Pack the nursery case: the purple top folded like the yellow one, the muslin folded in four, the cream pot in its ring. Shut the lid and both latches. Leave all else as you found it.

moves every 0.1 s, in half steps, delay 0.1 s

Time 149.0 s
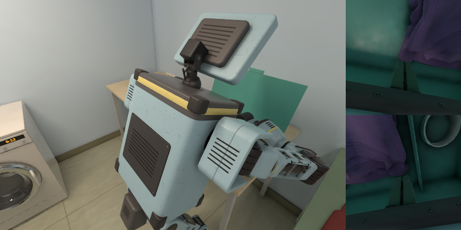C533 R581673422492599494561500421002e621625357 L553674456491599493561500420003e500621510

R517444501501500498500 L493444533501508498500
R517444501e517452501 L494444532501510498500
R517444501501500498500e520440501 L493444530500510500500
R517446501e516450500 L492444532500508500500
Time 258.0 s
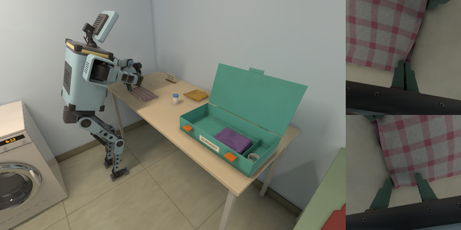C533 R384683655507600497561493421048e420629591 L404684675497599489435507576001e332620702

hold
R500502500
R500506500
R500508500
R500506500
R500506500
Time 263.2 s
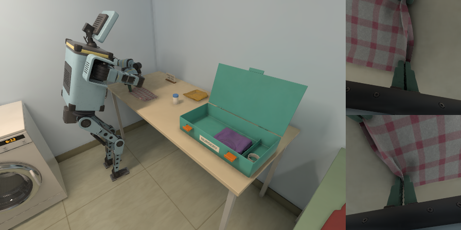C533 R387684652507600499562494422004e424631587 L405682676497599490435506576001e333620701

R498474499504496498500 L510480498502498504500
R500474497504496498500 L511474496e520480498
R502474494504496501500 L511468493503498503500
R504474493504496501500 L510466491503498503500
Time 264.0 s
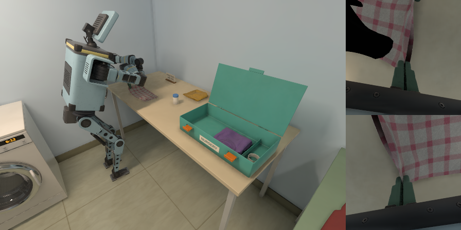C533 R388673650509599506567499426003e429627585 L409670672493599492433501574001e340613700

L504492501
hold
hold
R509484489502498501500 L508478491503498500500
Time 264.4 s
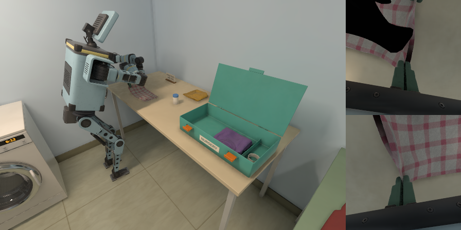C533 R388671650509599507567499426003e430626585 L410668672492599492432500573001e341613700

R519466480500494503500e528480485 L514458480503496500500
R523458475500494503500e537464484 L516450474501496498500
R525458476499496502500e537456484 L515452476500496500500
R524458478499496502500e534462484 L514452477500496500500
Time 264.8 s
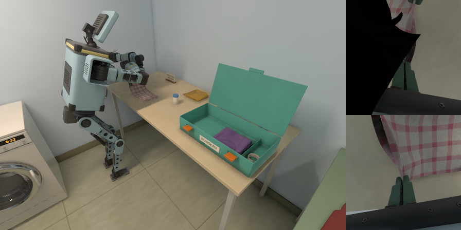C533 R392664645507599508570500428003e437620581 L412659667493600493430500572001e345608698

R524458478500494500500e534458481 L515452476500496500500
R527454473501492498500e535450480 L516450472501494498500
R527446471501490498500e533452476 L517444473503490497500
R526446469501490498500e530456476 L517446473503488497500
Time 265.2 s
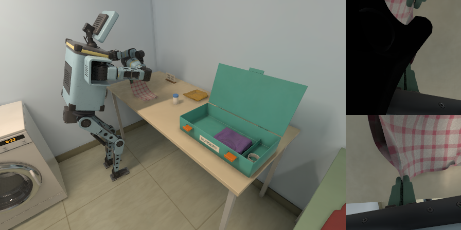C533 R398652639508599509574500433003e445610577 L416647661494600494426500568001e350603696

R524444471503490497500e530442473 L519442474503490497500
R524446471501490496500e529444472 L519444474503490497500e523450488
R527444471501488496500e524452471 L519444474503488497500e519442490
R527444471501486496500e524444465 L515444476502486494500
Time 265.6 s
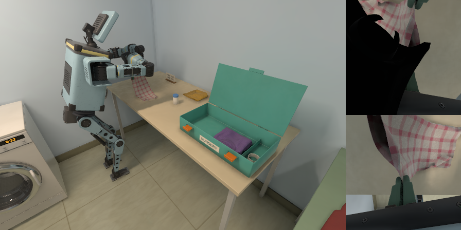C533 R403641633509599511579499438003e451599570 L420636656497600496422501562001e355593694

R526442472502482494500e521436465 L512440479504482493500
R525442474504480493500e518448466 L509440479502480494500e505450491
R525442474504480493500 L508444481502480494500e505446491
R525438474504482493500 L510438482502480491500e503448490
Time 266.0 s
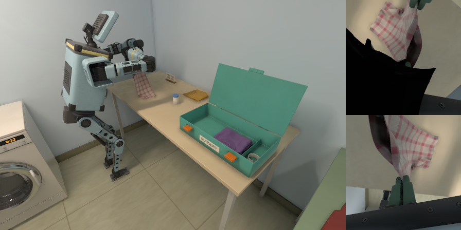C533 R409628627512598515586497450003e455587562 L422623652503600498414503551001e357583691

R525444476502480494500e511456462 L507442482502480491500e507464488
R523450482502478491500e505446465 L502448488502480491500e499472494
R519456490502478488500e502456476 L495458493503478490500
R516460493502476488500e500468482 L491460498503476487500
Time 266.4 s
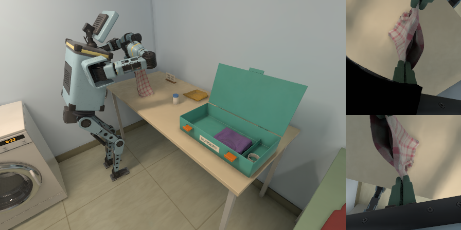C533 R414616622516597520593492464003e456577555 L423611648510600500407509537001e357576690

R515462494502476488500e504480480 L490462499502476488500
R515460494503476487500 L491460498502476488500
R516462493503476487500 L491462498502476488500
R516462493503476487500 L491462498503476487500
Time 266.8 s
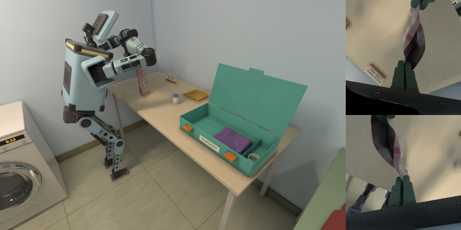C533 R418607620522594526597482483003e457573551 L421601648519598506403518517001e354571691

R515462494503476487500 L490460499503476487500
R514464499502476486500 L487464500502476486500
R510468503500476484500 L486468501500476484500
R509470508500478484500e495470491 L485470503498478483500
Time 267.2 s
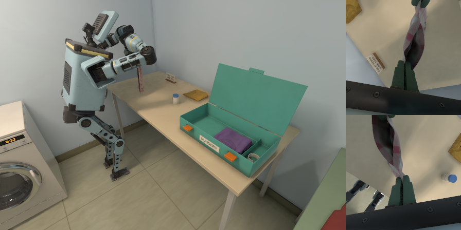C533 R420600620526592531596473499003e456569548 L419594648528596511404527502001e351566692

R509470508501478483500e490458484 L485470503498478483500
R509468508501478483500e490464487 L485468503501478483500
R508468506501476483500 L483468502501478483500e479474503
R511470506500476484500 L483470502500476484500e471464504
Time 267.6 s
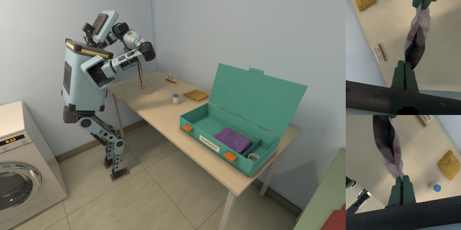C533 R422593621532588536591461515003e455562545 L415587648538591516409540486001e346562694

R509468508501478483500 L485468503498476483500e469458500
R508472509500478482500 L483472502498478483500e471470504
R505474512495478481500 L482474503497478482500e475480505
R506474515495478481500 L482474503495478481500
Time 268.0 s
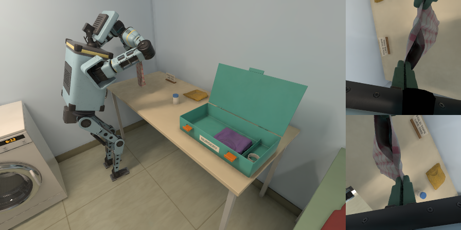C533 R424585623537583541579448533003e454559545 L411580649547585523421553468001e340555694

R506476518495478481500 L482474503494478482500
R506474515497476482500 L480474502494478482500
R505474512496478483500 L482476500496480483500
R504484508498488490500 L490484499499486489500
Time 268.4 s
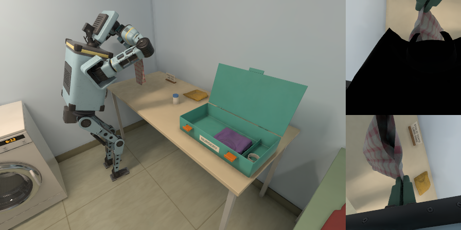C533 R425580626540580545566441546003e452557546 L408575649554580528434560455001e336552695

hold
hold
hold
hold
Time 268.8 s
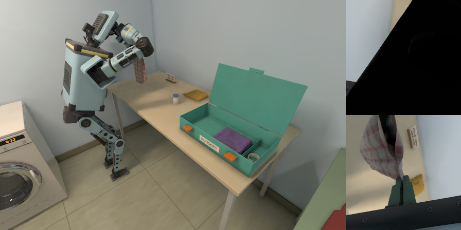C533 R426579627541579546563439548003e452556546 L407573649555578530438562452001e336551695

hold
hold
L500500500498500499500
hold
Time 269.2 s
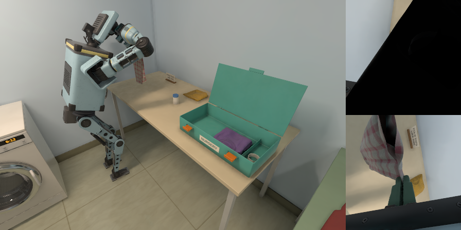C533 R426579627541579546563439548003e452556546 L407573649555578530438562452001e336552695

hold
hold
hold
hold
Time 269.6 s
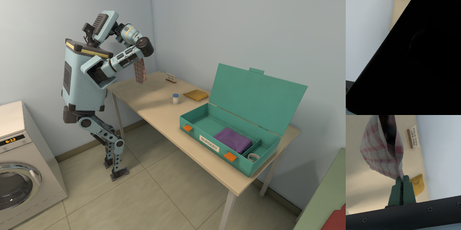C533 R426579627541579546563439548003e452556546 L407573649555578529438562452001e336552695

hold
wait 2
B500498500
B500496500
B500494500
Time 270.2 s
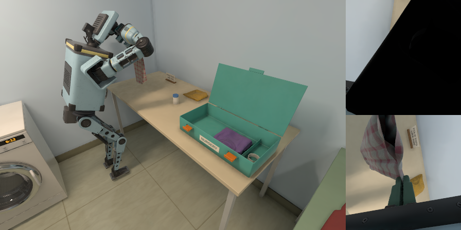C533 R426579627541579546563439548003e453556546 L407573649555578529438562452001e336552694

B500493500
B500491500
B500489500
B500488500
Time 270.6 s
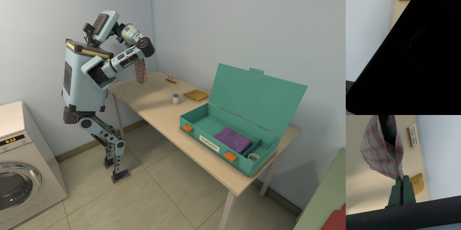C533 R428579624541579546563439548003e455556542 L409573646555578529438562452001e338552691

B500486500
B501484500
B501483500
B500481500
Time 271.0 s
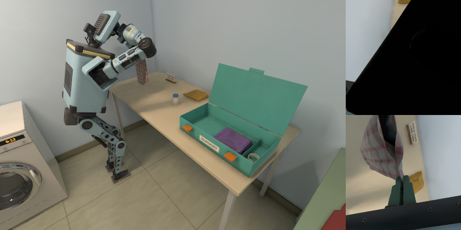C533 R432579619541579546563439548003e459556537 L413573641555578529438562452001e343552686

B500479500
B500478500
B500477500
B501475500
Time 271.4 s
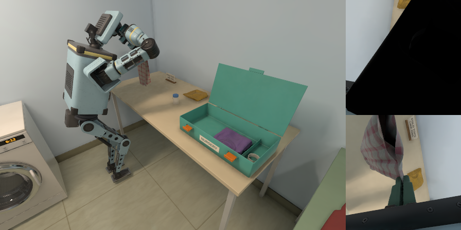C533 R438579612541579546563439548003e465556530 L419573634555578529438562452001e349552678

B501474500
B500472501
B500471501
B501470500
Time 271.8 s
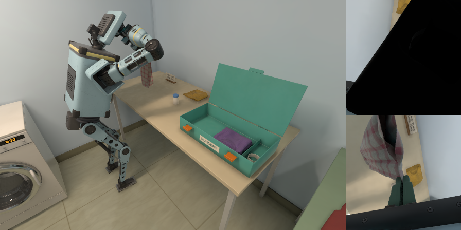C533 R445579603541579546563439548003e473556520 L426573625555578529438562452001e356552669

B501469500
B500467500
B500466500
B500465500
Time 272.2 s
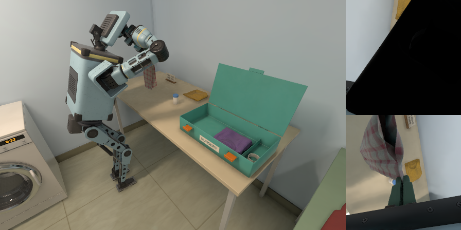C533 R454579592541579546563439548003e482557509 L435573614555578529438562452001e365552657

B501465500
B501464500
B501463500
B500462500
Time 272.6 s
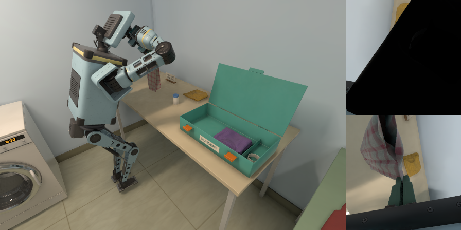C533 R464579579541579546563439548003e492556497 L445573601555578529438562452001e375552645

B500462500
B501461500
B501461501
B501461501
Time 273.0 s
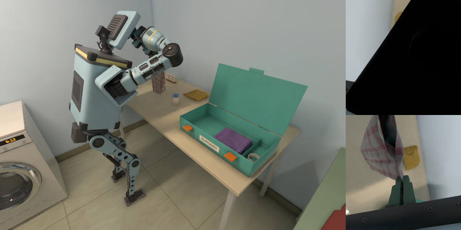C533 R476579564541579546563439548003e503556483 L457573586555578529438562452001e386552632

B500460500
B500460500
B501460500
B501460500
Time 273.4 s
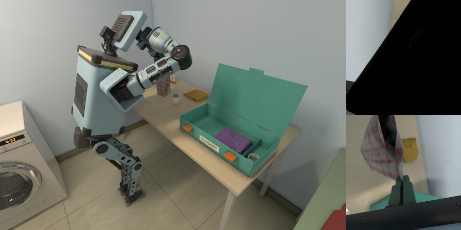C533 R485579552541579546563439548003e514556469 L466573574555578530438562452001e397552618

B501459500
B500459500
B500460500
B501461500
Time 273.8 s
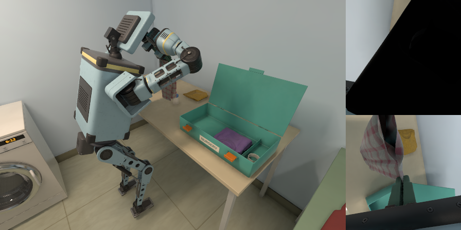C533 R497579538541579546563439548003e525556455 L478573560555578529438562452001e408552604

B501461501
R500500503498498499500 B501461501
B500461500
B500462500
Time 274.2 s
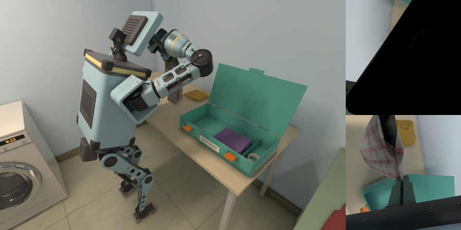C533 R508579525541579546562439549003e536556442 L489573547555578530438562452001e418552590

B500462500
B501463500
B501464500
B501465500
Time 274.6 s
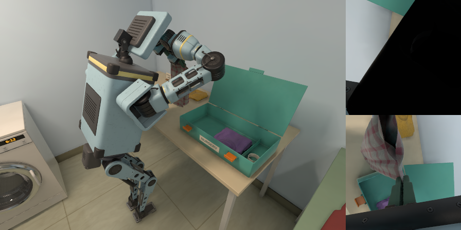C533 R518579512541579546562439549003e546556429 L499573534555578530438562452001e429552577

B500466500
B500467500
B500468500
B501469500
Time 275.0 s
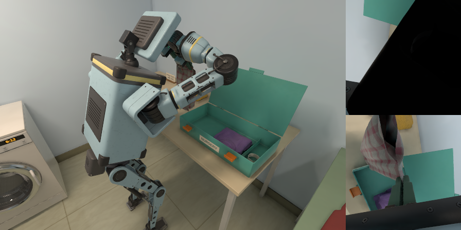C533 R528579499541579546562439549003e555556418 L509573521555578530438562452001e438552566

B501470500
B501472500
B500473501
B500474501
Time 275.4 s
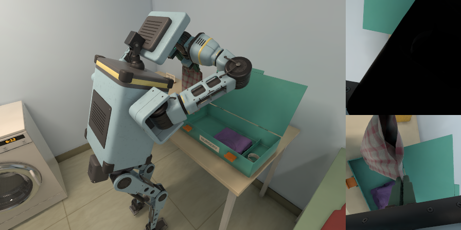C533 R536579490541579546562439549003e563556408 L517573512555578530438562452001e446552556

B500475500
B500477500
B501479500
B501480500
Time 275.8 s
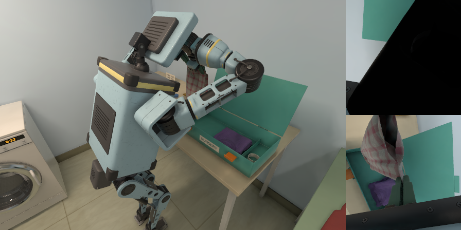C533 R543579481541579546562439549003e570556400 L524573503555578530438562452001e452552548

B500481500
B500483500
B500485500
B500487500
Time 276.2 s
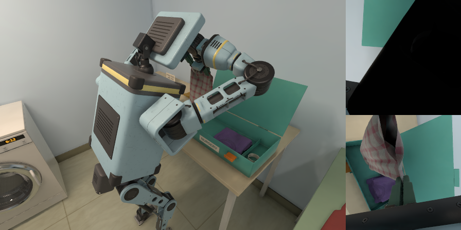C533 R547579475541579546562439549003e574556394 L528573497555578530438562452001e457552542

B500488500
B500490500
B500492500
B500493500
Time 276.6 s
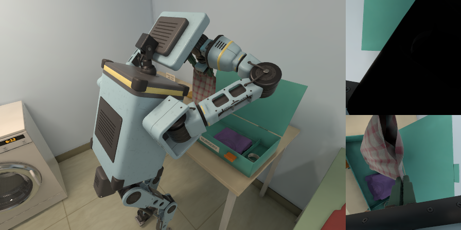C533 R550579471541579546562439549003e577556391 L531573493555578530438562452001e460552538

B500495500
B500497500
hold
hold
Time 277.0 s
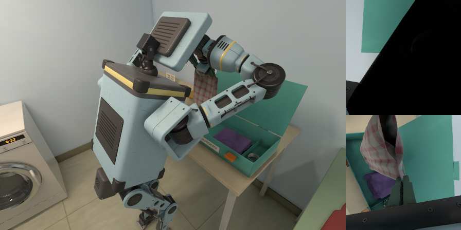C533 R551579470541579546562439549003e578556389 L532573492555578530438562452001e461552537

hold
hold
hold
R514502512 L515502513
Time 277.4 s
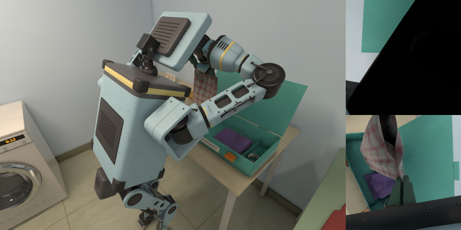C533 R551579470541579546562439549003e578556389 L533573492555578530438562452001e461552537

R528504523499500502500 L529504524499500502500
R537506528 L535506529497500503500
R535504527 L537506528
R532502527500502500500 L535506527499500502500
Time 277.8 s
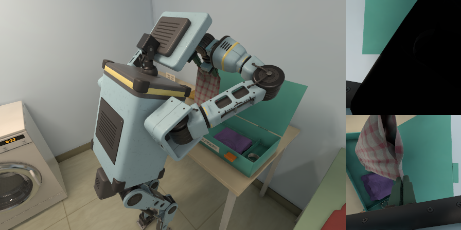C533 R558580476540580545563440550003e579559391 L539575498554579529437560451001e463555538

R531502526 L534504528
R532504527499500502500 L534504528497502500500
R534506528499500502500 L535508527
R532514527 L534514525499500502500
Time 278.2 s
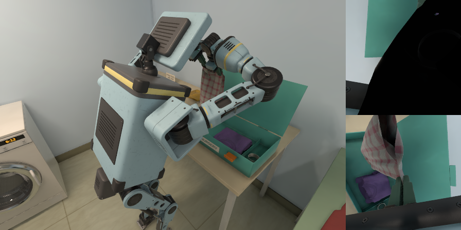C533 R566581482540581544564441549003e579561393 L548576505553580527436559451001e465558538

R530522523 L532520524
R530524523499500502500 L532524524499500502500e511512499
R530524523e502510510 L530526523499500502500e508510499
R532526524499500502500e502510510 L529524524499500502500
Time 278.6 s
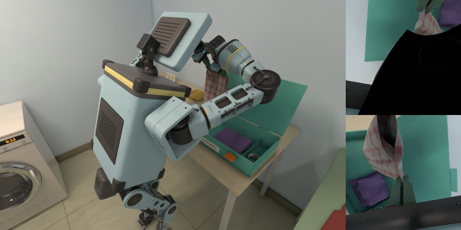C533 R572586487539581543565443550003e580565395 L554581509552582526435557450001e467561538

R531524526e502510510 L531524526
R529526524499500502500e500516513 L532526524499500502500
R529526521499500502500 L529526521
R521530515499500502500 L521532515499500502500
